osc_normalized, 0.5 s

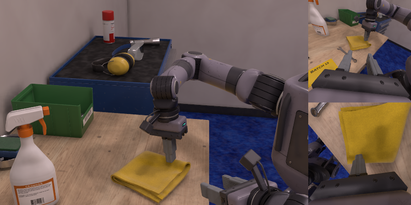R 289 -373 56, -4 13 -99, 42 -90 -13, 0. L 377 -121 160, -14 -92 -37, -99 15 -1, 45. Camera 828 255 629, -54 -72 -44, -80 60 1

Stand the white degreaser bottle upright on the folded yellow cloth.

[0.003, 0.156, 0.152, -0.180, -0.056, -0.001, 0.17, 0.000, 0.000, 0.000, 0.000, 0.000, 0.000, 0.05]
